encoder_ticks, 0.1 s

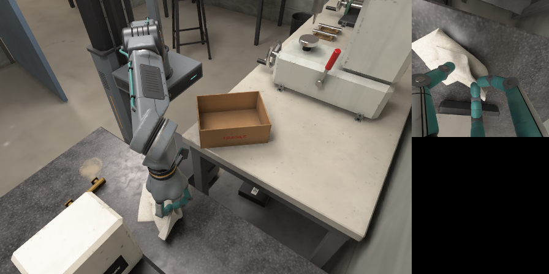R joints 41 63 38 -25 89 -51, 590 -457 155, 7 -4 -100, 96 -28 8, 34, tips 0 -60 146, 5 -1 137, -7 -6 137. Torso joints 496. Camera 866 -655 771, -43 53 -73, 80 60 -3
2516,2760,2481,1763,3061,1463,34,0,-60,146,5,-1,137,-7,-6,137,496

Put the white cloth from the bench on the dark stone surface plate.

2514,2755,2499,1773,3040,1472,37,0,-59,147,-9,-6,128,9,-6,127,496
